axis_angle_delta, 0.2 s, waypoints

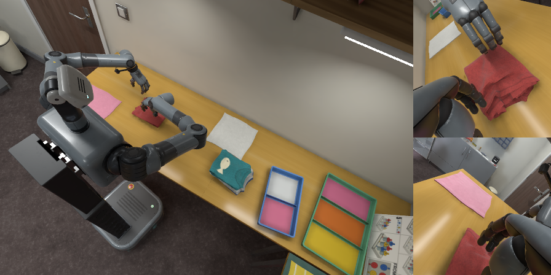R 458 140 930, -1 7 -100, -12 99 7, 53, tips 16 12 124, 27 82 125, 6 82 125, -16 82 121. L 537 326 929, -5 22 -97, -20 95 22, 56, tips 16 -11 124, 27 -83 125, 6 -83 125, -16 -83 121. Base. Camera -64 -559 2115, 45 24 -86, 63 -77 11

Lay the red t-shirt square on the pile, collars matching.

right position: 0.5 -3.9 -0.1; rotation: -0.94 0.05 0.35 2.9; gripper: 5.2; thumb: 0.0 0.0 0.0; index: 0.0 -0.1 0.0; ring: 0.0 0.1 0.0
left position: 0.0 0.0 0.0; gripper: 5.6; thumb: 0.0 0.0 0.0; index: 0.0 0.0 0.0; middle: 0.0 0.0 0.0; ring: 0.0 0.0 0.0
base: 0.0 0.0 0.0
